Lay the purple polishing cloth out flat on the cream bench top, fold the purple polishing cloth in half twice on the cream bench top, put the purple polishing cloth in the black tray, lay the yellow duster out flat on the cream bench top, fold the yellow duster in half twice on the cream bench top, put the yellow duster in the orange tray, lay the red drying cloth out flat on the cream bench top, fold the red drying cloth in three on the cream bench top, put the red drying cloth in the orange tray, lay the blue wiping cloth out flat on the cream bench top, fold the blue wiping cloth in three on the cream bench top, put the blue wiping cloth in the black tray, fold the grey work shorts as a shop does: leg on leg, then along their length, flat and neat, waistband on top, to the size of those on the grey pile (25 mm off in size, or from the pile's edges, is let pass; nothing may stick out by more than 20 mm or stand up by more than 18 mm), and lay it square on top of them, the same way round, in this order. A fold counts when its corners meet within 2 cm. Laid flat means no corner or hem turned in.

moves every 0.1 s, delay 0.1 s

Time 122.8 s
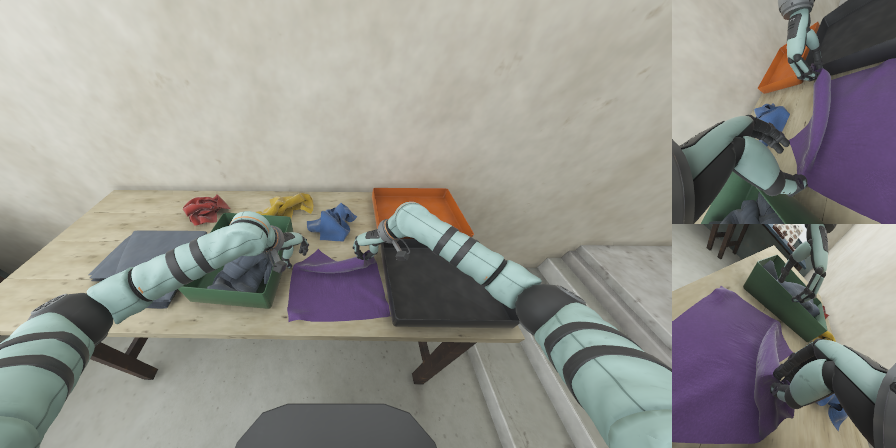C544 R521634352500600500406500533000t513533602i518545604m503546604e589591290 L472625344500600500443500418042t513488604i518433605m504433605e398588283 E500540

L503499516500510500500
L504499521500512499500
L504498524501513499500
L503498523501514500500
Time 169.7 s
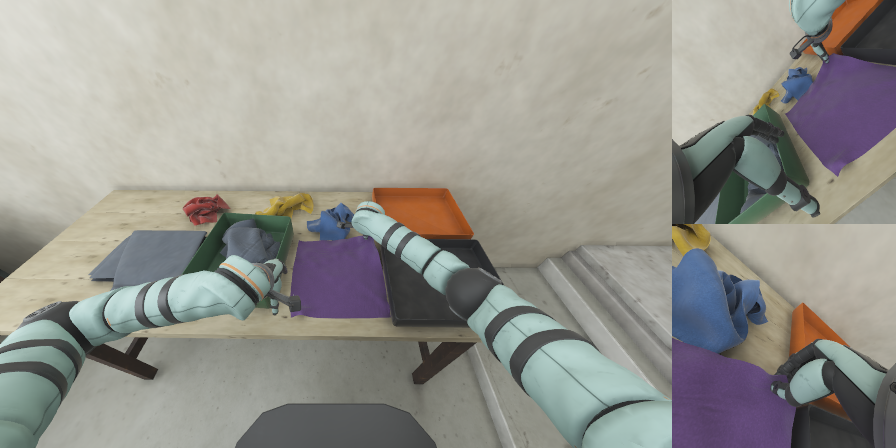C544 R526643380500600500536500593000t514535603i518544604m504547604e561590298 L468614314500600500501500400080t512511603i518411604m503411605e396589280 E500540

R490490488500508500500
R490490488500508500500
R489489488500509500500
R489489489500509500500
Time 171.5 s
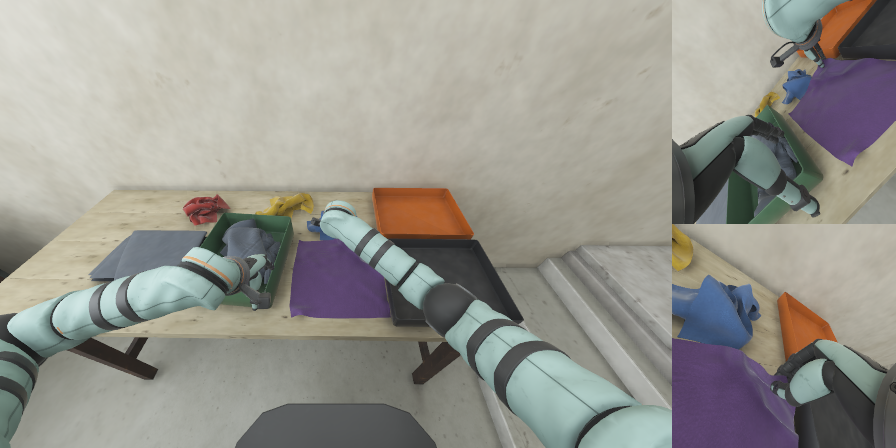C544 R513634366500600500561500579000t514535603i518544604m504547604e550597293 L457611316500600499490499401080t512511603i518411604m503411605e384583272 E500540

R488508485 L486498502500507500500
R490511486 L489500502500506500500
R490513487 L490500502500506500500
R489514487 L491500503500506500500
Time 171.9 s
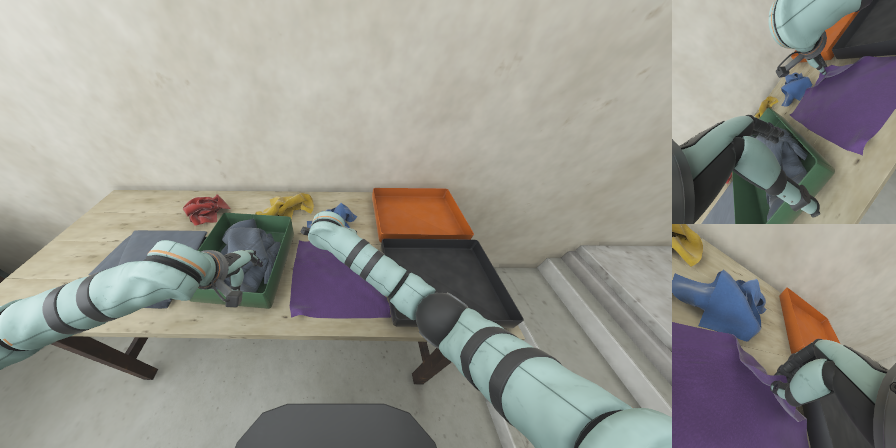C544 R507637359501600500563499577000t514535603i518544604m504547604e547600290 L450610317500600500478500402080t512511603i518411604m503411605e377578264 E500540

R490514487 L491501503500506500500
R490514487 L491501502500506500500
R491513488e497502497 L493501501500505500500
R494511492 L496500500501503500500
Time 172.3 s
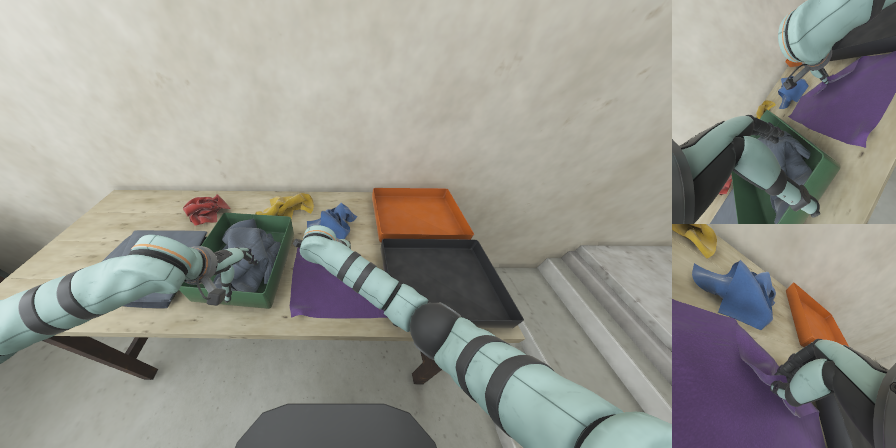C544 R502643354501600500563499578000t514535603i518544604m504547604e544602287 L446610319500600500469500405080t512511603i518411604m503411605e374575260 E500540

R497510495e500498502
R497510496
R498510496
R498508496
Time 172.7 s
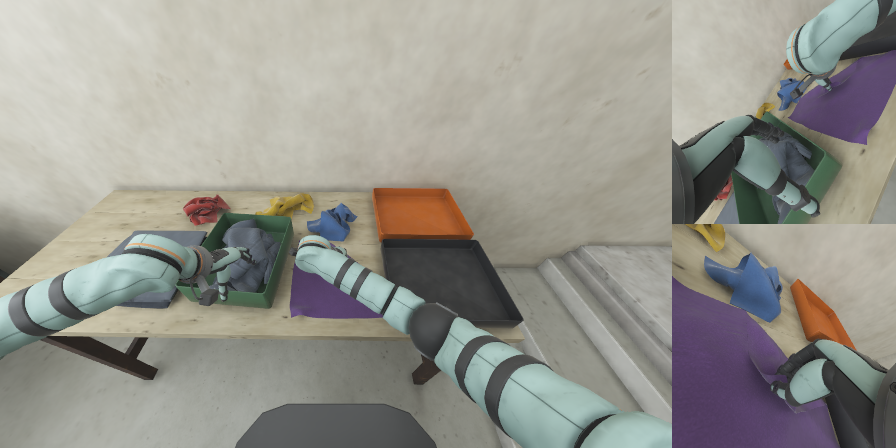C544 R500648351501600500563499578000t514535603i518544604m504547604e544602287 L445610319500600500466500406080t512511603i518411604m503411605e373574258 E500540

R499505497
R500503498
hold
hold
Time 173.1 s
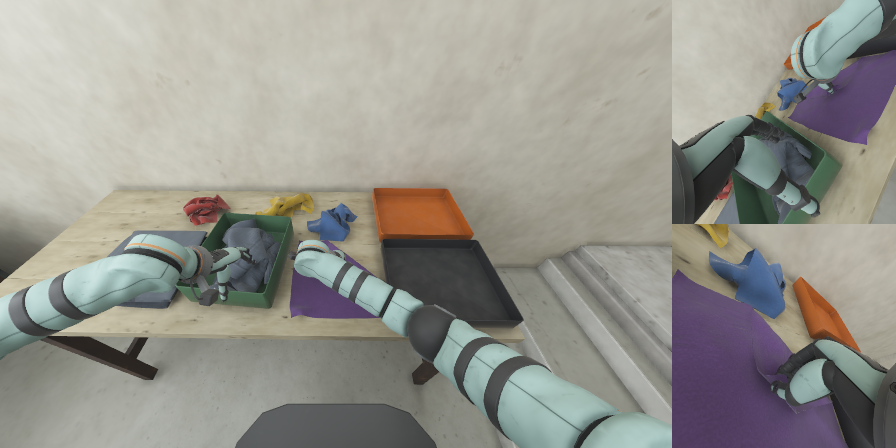C544 R499650350501600500563499578000t514535603i518544604m504547604e543603286 L445610319500600500467500406080t512511603i518411604m503411605e373574258 E500540

hold
Rt500503499i500498499m500499499
Rt499494501i500506501m500506501
Rt499485502i500515501m500513501
Rt499482502i500516501m500514501
Rm500510500
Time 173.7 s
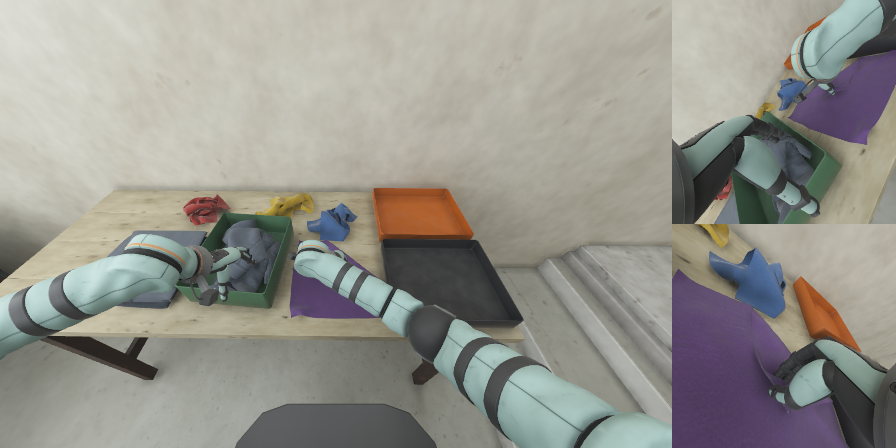C544 R499650350501600500563500578016t513527604i518554605m504555605e543603286 L445610319500600500467500406080t512511603i518411604m503411605e373574258 E500540

hold
hold
hold
hold
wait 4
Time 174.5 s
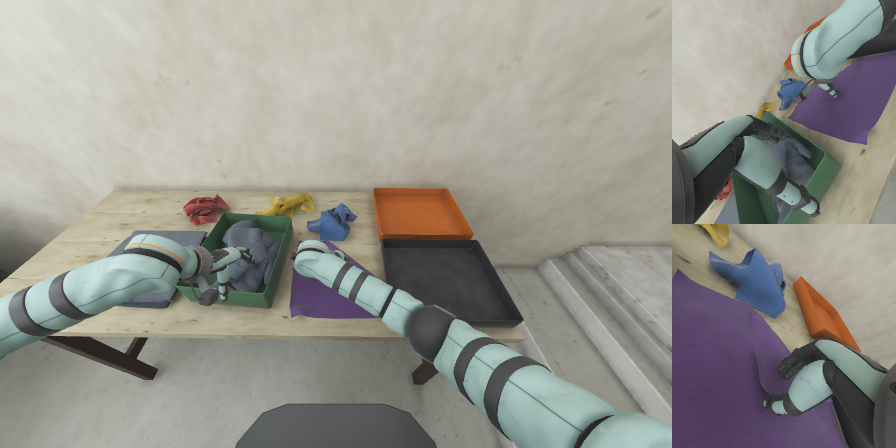C544 R499650350501600500563500578033t513516605i518562605m504562605e543603286 L445610319500600500467500406080t512511603i518411604m503411605e373574258 E500540

hold
R501498499
R501495499
R501491500500501501500
R502488500
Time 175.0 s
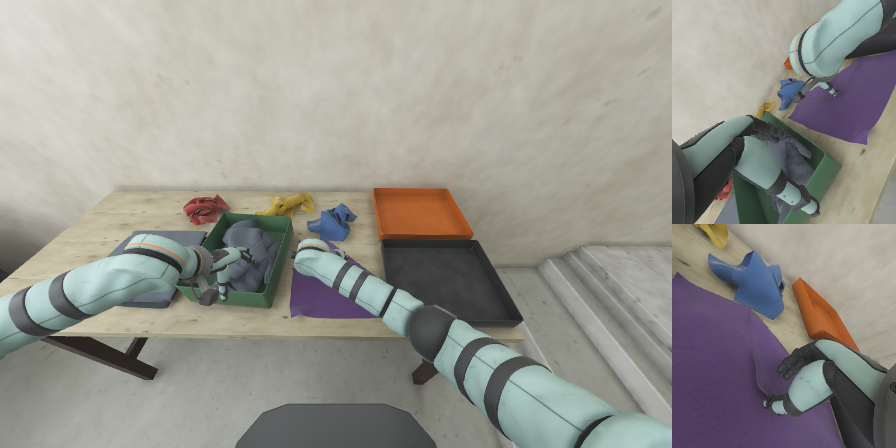C544 R499648350500600500563500577033t513516605i518562605m504562605e544603286 L445610319500600500467500406080t512511603i518411604m503411605e373574258 E500540

R502487500
R502487499
R502488497500499500500
R504488495500497500500e508502500
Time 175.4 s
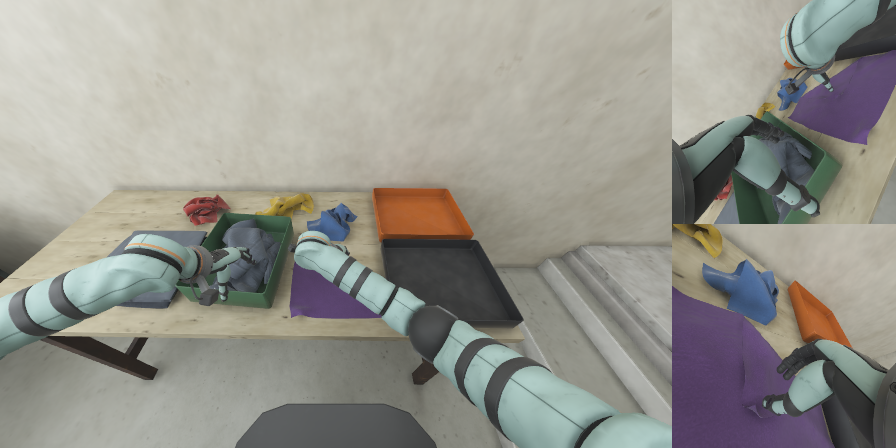C544 R500642350500600500564500577033t513516605i518562605m504562605e544603286 L445610319500600500467500406080t512511603i518411604m503411605e373574258 E500540

R507488490500493500500
R510489487500489500500
R509491488500490500500
R507494490499493500500
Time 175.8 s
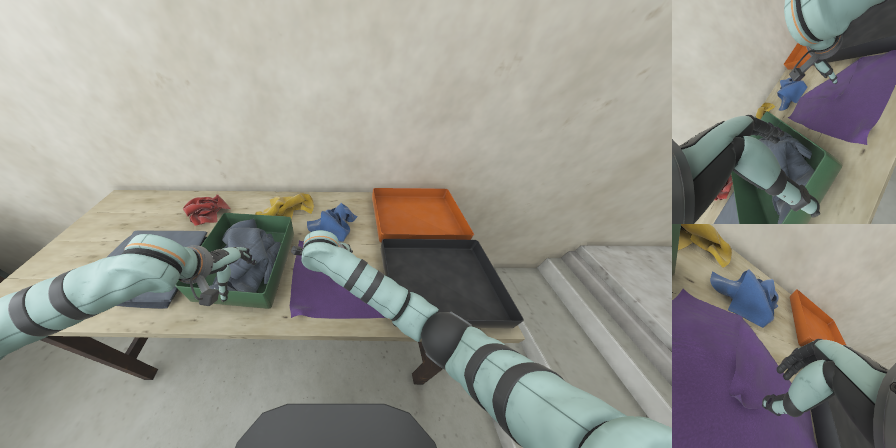C544 R503637346499600500554500584033t513516605i518562605m504562605e550606284 L445610319500600500467500406080t512511603i518411604m503411605e373574258 E500540

R504498494499496500500
hold
hold
R500500500
